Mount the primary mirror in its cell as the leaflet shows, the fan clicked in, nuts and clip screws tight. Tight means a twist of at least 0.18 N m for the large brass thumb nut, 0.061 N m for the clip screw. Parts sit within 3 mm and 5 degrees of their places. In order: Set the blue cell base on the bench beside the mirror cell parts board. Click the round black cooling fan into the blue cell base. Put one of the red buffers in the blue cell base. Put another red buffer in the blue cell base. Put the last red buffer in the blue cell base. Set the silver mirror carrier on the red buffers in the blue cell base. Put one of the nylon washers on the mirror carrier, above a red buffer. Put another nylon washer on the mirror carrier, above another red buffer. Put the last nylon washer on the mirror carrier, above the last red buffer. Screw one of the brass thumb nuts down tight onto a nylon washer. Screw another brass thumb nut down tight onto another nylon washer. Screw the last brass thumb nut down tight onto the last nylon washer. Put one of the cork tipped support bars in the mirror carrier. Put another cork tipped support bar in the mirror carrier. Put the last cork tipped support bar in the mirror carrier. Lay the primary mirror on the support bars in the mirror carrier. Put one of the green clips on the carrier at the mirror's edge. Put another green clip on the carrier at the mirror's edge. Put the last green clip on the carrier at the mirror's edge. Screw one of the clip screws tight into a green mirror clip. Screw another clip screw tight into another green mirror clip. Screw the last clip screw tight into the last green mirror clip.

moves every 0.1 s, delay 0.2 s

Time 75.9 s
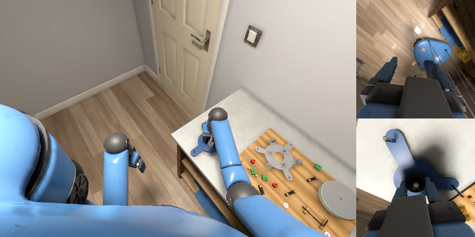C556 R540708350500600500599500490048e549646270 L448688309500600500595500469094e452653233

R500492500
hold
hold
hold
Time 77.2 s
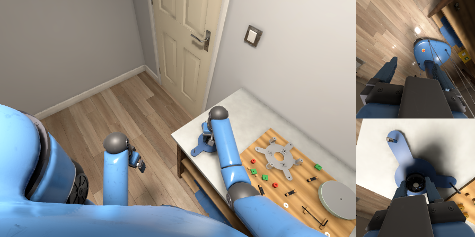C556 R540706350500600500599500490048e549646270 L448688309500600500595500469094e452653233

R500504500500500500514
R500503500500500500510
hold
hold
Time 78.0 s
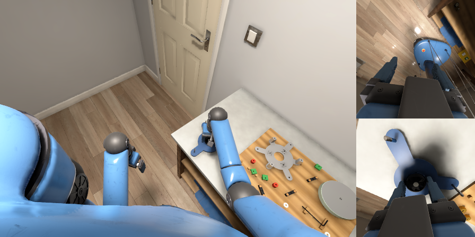C556 R540708350500600500599500490058e548646270 L448688309500600500595500469094e452653233

hold
R500500500500500500460
R500500500500500500460
R500500500500500500460
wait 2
R500499500500500500460
R500499500500500500490
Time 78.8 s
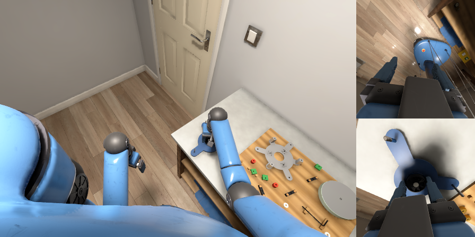C556 R540708350500600500599500490049e548646270 L448688309500600500595500469094e452653233

R500500500500500500490
R500500500500500500490
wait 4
R500501500
R500502500
R500503500
R500504500
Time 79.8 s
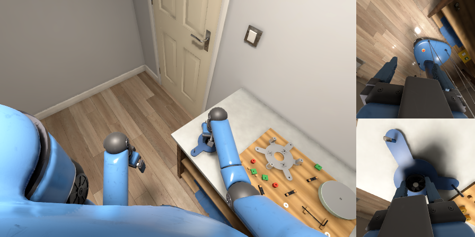C556 R540708350500600500599500490048e548646271 L448688309500600500595500469094e452653233

hold
hold
R500502500
R500501500
R500500500
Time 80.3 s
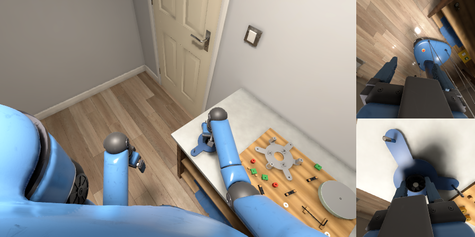C556 R540708350500600500599500490048e549646271 L448688310500600500595500469094e452653234

hold
R500499500
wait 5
R500498500
hold
hold
R500498500500500500514
R500498500500500500513
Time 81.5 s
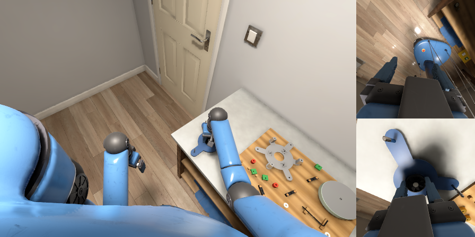C556 R540708350500600500599500490048e549646270 L448688309500600500595500469094e452653233

hold
hold
hold
hold
hold
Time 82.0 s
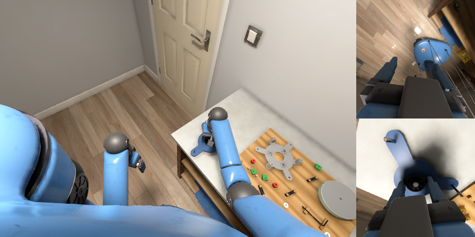C556 R540708350500600500599500490061e549646271 L448688309500600500595500469094e452653233

hold
hold
hold
R499501499
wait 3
R502491499
R506481497
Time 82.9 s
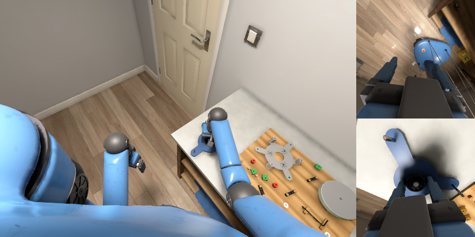C556 R540708350500600500599500490061e548646270 L448688309500600500595500469094e452653233

R518477490
R531478481500500500471
R538482473
R541485467
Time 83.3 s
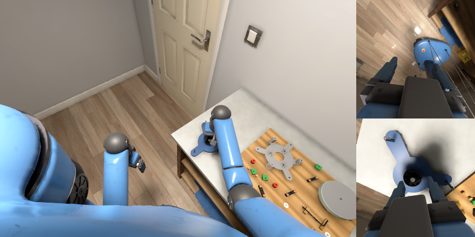C556 R545700346500600500599500490061e552649265 L448688309500600500595500469094e453653233

R540488464
R539490462
R538492461
R538494460
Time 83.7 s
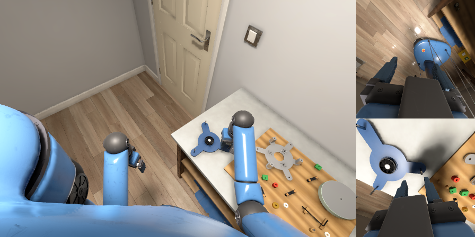C556 R560694334500600500599500490038e555653256 L448688309500600500595500469094e452653233

R538496459
R537497458500500499500
R536497457
R535498457501500499500
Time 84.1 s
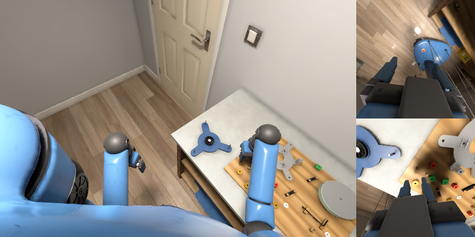C556 R577691317500600501599500490032e558656243 L448688309500600500595500469094e452653233

R535500457
R535501457
R534502456499500498500
R533503455
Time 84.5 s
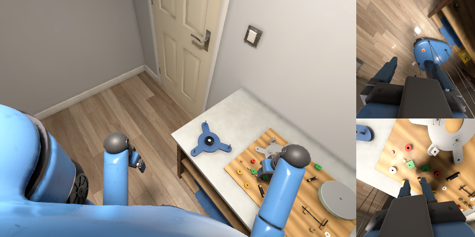C556 R595690296500600502599500490032e555657229 L448688309500600500595500469094e452653233

R533504455498500500500
R532504454497500501500
R531506454
R530508454
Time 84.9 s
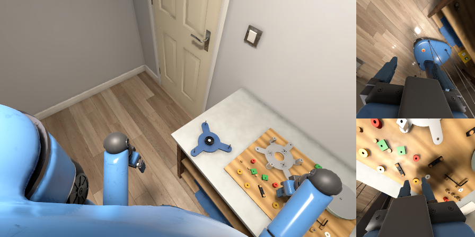C556 R609692276500600501600500490032e552657226 L448688309500600500595500469094e452653233

R529510453
R527512452
R524514453
R520516455
